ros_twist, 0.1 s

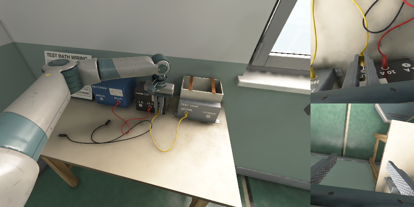R 488 -374 1113, 0 0 -100, 0 100 0, 128. L 658 127 853, 0 0 -100, 1 100 0, 11. Base. Head 14 40. Camera 138 18 1359, 74 18 -65, 23 -97 0

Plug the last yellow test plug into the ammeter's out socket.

right_twist: {linear: {x: 0.000, y: 0.000, z: 0.000}, angular: {x: 0.00, y: 0.00, z: 0.00}}
right_gripper: {position: 0.128}
left_twist: {linear: {x: 0.031, y: 0.001, z: -0.008}, angular: {x: 0.00, y: 0.00, z: 0.00}}
left_gripper: {position: 0.000}
cmd_vel: {linear: {x: 0.000, y: 0.000}, angular: {z: 0.00}}
head: {pan: 0.00, tilt: 0.00}
